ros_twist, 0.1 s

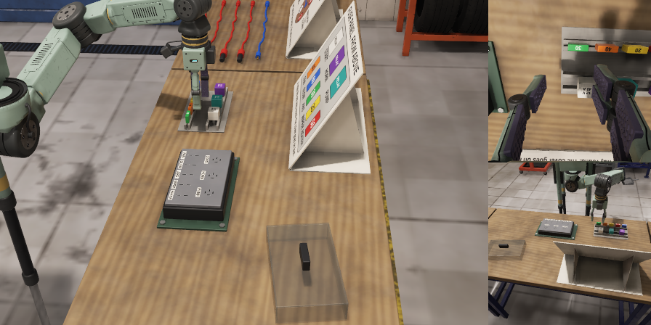R 654 183 978, -1 0 -100, 7 100 0, 56. Base. Camera 771 -1219 1757, 0 82 -58, 100 -1 -2

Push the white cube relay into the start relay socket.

twist: {linear: {x: 0.089, y: 0.056, z: -0.014}, angular: {x: -0.04, y: 0.00, z: -0.11}}
gripper: {position: 0.046}
cmd_vel: {linear: {x: 0.000, y: 0.000}, angular: {z: 0.00}}
